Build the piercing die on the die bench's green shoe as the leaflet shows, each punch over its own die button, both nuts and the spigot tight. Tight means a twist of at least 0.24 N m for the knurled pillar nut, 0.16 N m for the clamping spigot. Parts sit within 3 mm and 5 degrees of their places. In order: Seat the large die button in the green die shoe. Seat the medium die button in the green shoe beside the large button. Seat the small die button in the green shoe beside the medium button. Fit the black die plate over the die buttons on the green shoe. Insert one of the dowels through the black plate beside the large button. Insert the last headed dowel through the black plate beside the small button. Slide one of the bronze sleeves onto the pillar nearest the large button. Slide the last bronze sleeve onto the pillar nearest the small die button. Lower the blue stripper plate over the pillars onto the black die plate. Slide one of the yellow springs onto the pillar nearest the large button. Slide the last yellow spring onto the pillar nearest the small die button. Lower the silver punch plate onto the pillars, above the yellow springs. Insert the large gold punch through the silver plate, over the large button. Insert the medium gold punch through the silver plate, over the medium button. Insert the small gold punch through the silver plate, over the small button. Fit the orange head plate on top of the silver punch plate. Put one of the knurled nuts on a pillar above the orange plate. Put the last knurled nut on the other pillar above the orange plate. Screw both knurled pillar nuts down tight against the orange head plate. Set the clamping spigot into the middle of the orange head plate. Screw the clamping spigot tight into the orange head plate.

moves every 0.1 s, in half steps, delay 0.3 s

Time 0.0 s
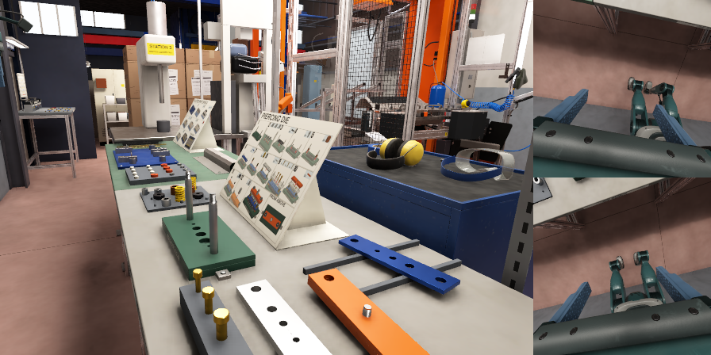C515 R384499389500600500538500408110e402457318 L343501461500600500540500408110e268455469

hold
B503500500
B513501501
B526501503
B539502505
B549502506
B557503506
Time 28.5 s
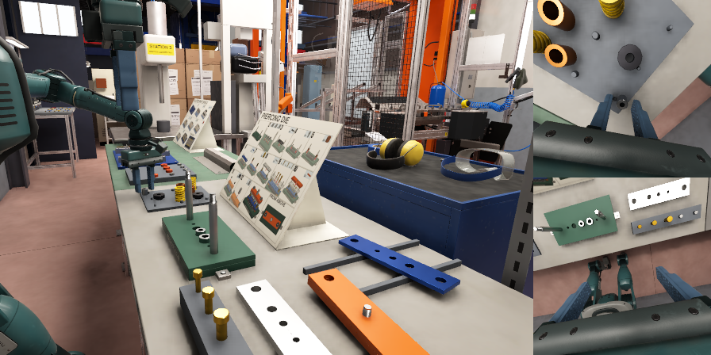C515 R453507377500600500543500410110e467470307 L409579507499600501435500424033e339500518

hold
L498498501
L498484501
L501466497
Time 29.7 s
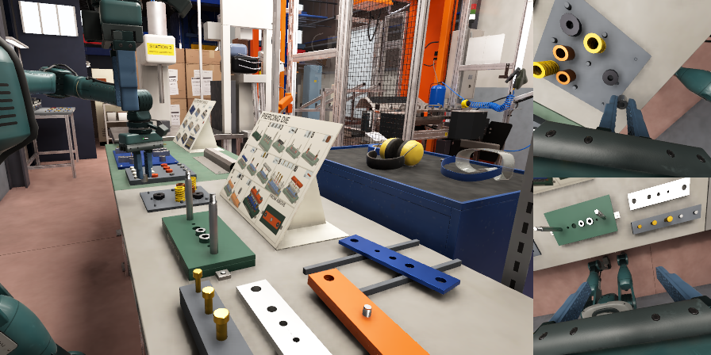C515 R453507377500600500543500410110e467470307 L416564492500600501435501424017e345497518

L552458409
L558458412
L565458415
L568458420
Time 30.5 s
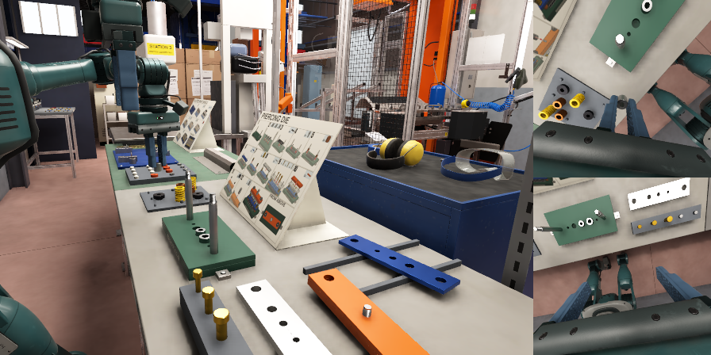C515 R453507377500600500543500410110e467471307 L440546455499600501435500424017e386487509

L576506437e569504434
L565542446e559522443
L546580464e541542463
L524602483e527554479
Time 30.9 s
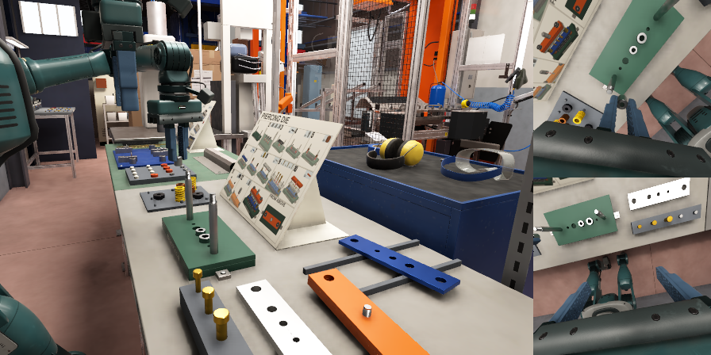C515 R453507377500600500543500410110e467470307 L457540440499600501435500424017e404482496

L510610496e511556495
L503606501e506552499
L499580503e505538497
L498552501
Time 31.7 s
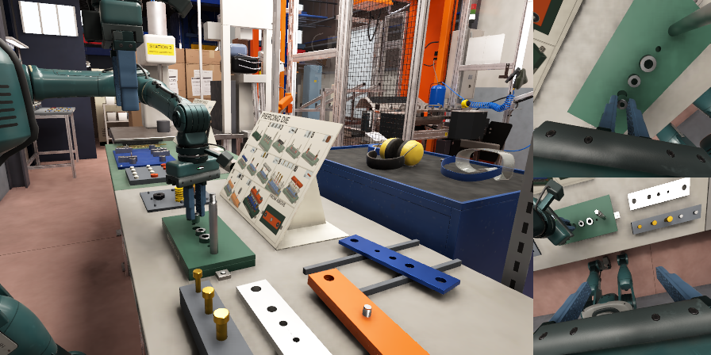C515 R453507377500600500543500410110e467470307 L465572434500600501435501424017e415498486

L498500501
L500504500
L500508500
L500512500
L501512502
L500510500
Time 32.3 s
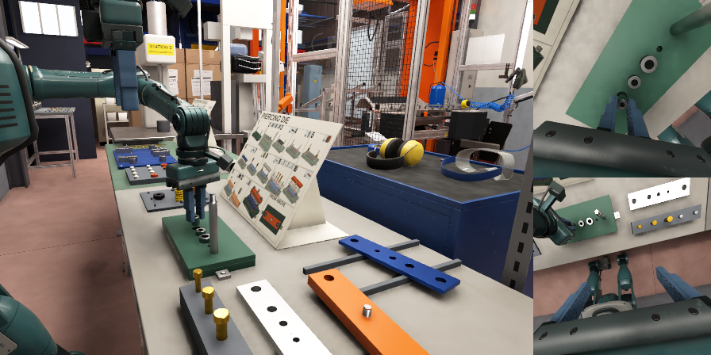C515 R453507377500600500543500410110e467470307 L465573434500600501435501424017e415499486

L500510500
L500510500
L500510500
L500508500
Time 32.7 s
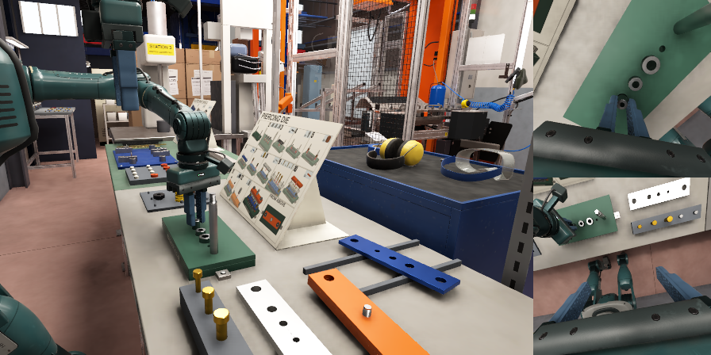C515 R453507377500600500543500410110e467470307 L465575434500600502435501424017e416500485

L500506500
hold
hold
R508498490 L500502500500500500512
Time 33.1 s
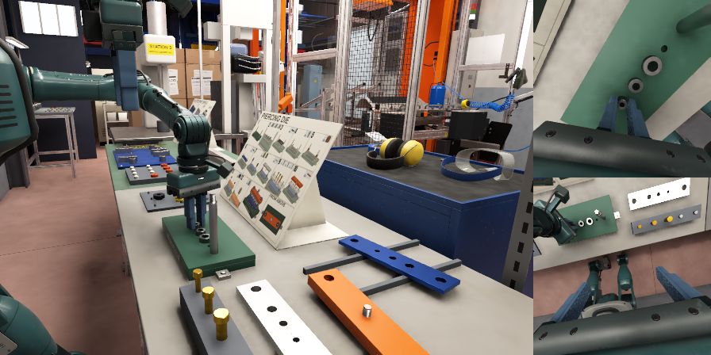C515 R453507377500600500543500410110e467470307 L465577434500600502435501424017e416501485

R518494480 L500498500
R535488462 L500486500
R547482447 L500466500
R557478436 L500440500
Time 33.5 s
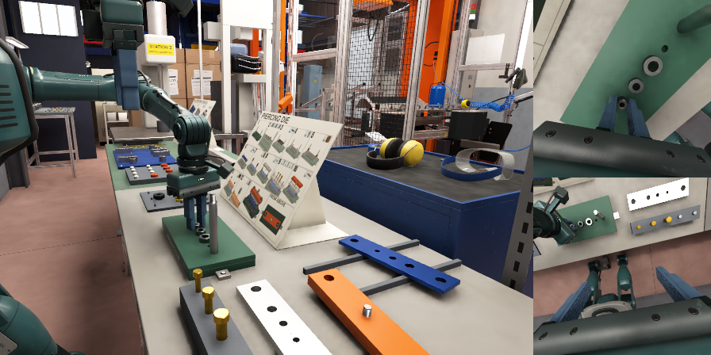C515 R454506376500600500543500410110e467471306 L465577434500600501435501424023e416501485

R561480434500500500500 L500416500e494452506
R551494442 L500400500e493444504
R540510454 L497394502e492444503
R524522474 L487400510e481450514
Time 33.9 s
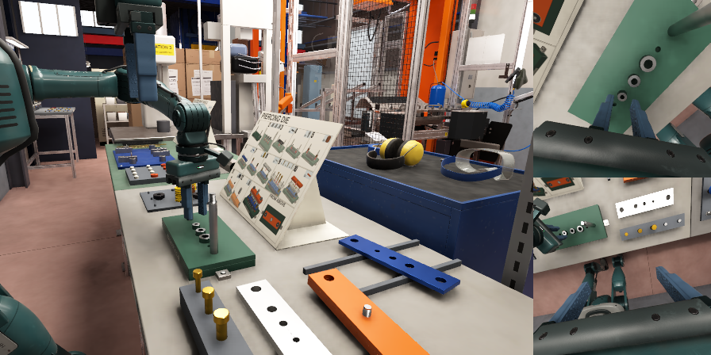C515 R464502365500600500543500410110e464475297 L465568434500600501435501424029e415498486

R511524491 L475412525e473456524
R502516499 L455440545e455468545
R500506500500500500500 L439474561
L432508568
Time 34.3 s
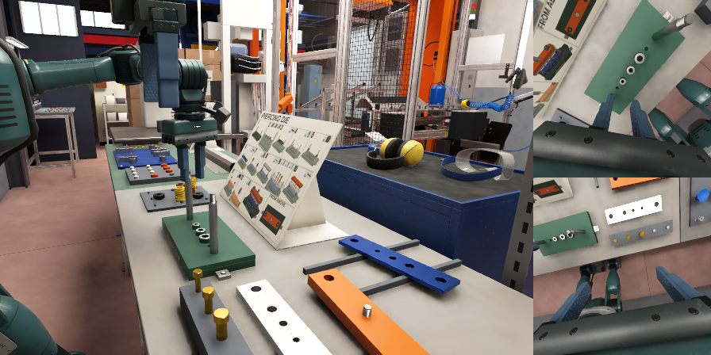C515 R471505357499600500543500410110e460480290 L464547435500600501435501424029e413487488

L437536565
L451564549
L470578531
L485568514e490526511
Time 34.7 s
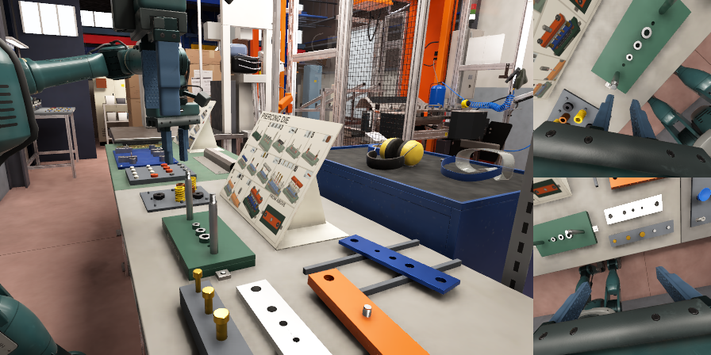C515 R471506357500600500543500410110e460481290 L451543447500600501435501424029e401483499

L496546505
L500522500
hold
hold
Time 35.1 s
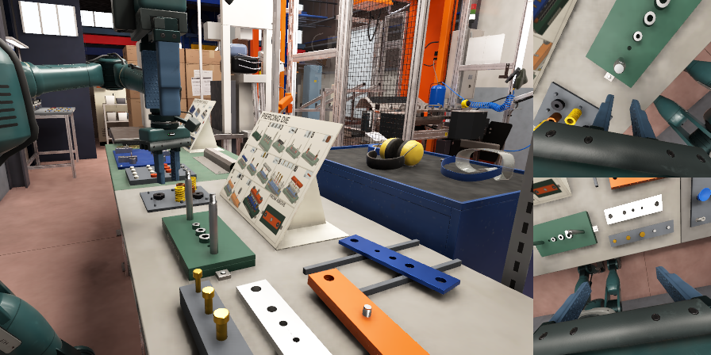C515 R471506357499600500543500410110e460481290 L445557453500600501435501424029e394490506

hold
B503501500
B514504500
B530509500
B544513501
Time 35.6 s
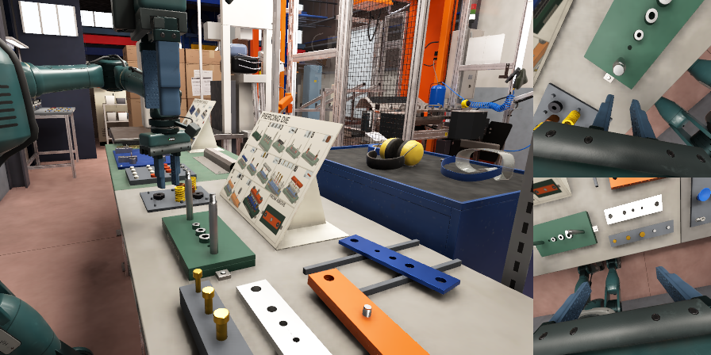C515 R471506357500600500543500410110e460481290 L445559453500600501435501424029e394491506

B553515501
B555515501
B551514500
B540511500
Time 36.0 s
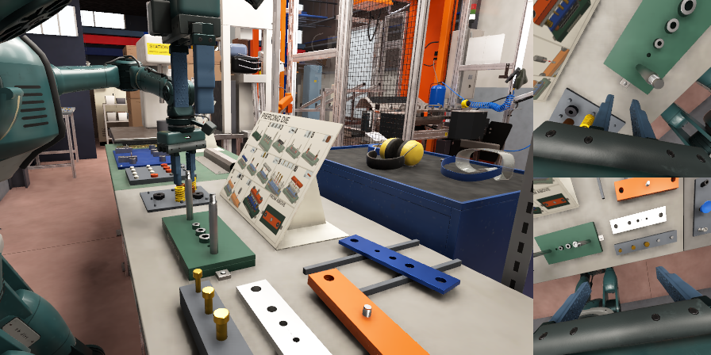C515 R481506367500600500543500410110e468481297 L456559463500600501435501424029e402491513

R497500499 B526507500
hold
hold
hold
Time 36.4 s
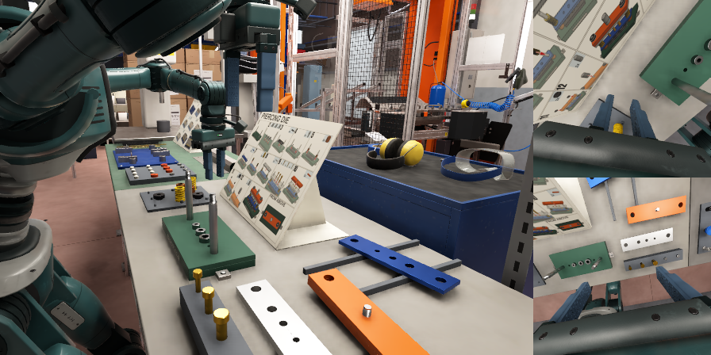C515 R497506381499600500543500410110e485481312 L471559476499600501435500424029e419491528

hold
hold
hold
hold
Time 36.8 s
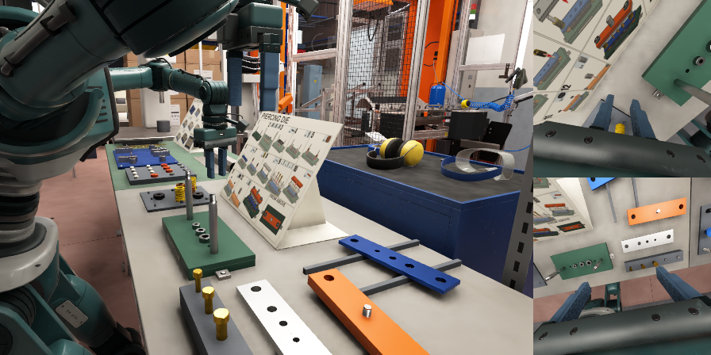C515 R497506381500600500543500410110e487481314 L471559476500600501435501424029e420491529

L495500515500494500540
L489502535500488500540
L477504566500478500536
L469504587500470500500
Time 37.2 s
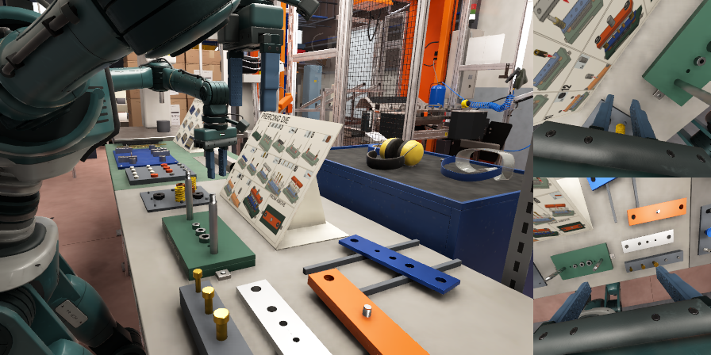C515 R497506381500600500543500410110e487481313 L471559477500600501435501424029e420491529

L467504603500464500500
L466504605500464500500e416502531
L473504608500462500500e425502523
L484502607500462500500e435502517
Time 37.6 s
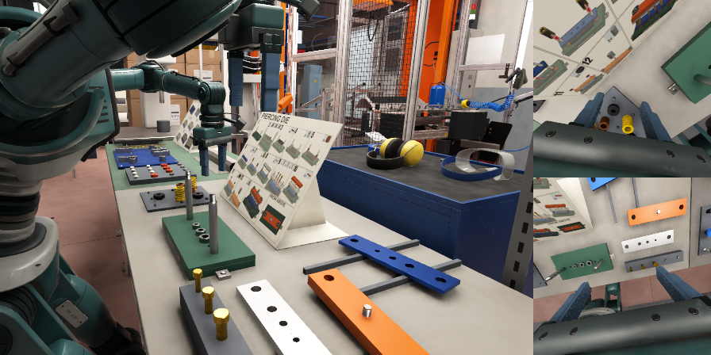C515 R497506381500600500543500410110e487481314 L466559492500600501450501414065e410492535

L498504607500462500500
L512504603500462500500
L528504598501460502500
L543504596503460501500
